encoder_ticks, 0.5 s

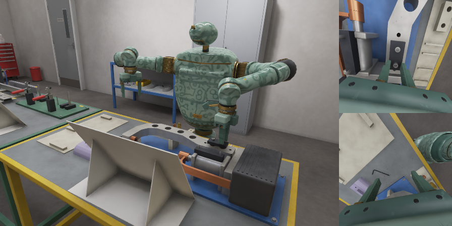R joints 110 66 -85 120 145 -125 39, 418 -301 207, 0 0 -100, -87 50 0, 84. L joints 118 41 -116 88 132 -92 150, 554 256 130, 0 0 -100, -98 18 0, 27. Torso joints 282. Base. Camera 1356 419 545, -83 -43 -36, -46 89 2
3297,2800,1084,3409,3693,625,2487,84,3390,2511,730,3046,3552,997,3751,27,282,0,0,2048

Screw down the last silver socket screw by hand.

3297,2800,1084,3409,3693,625,2487,84,3391,2510,726,3046,3553,998,3770,0,282,0,0,2048
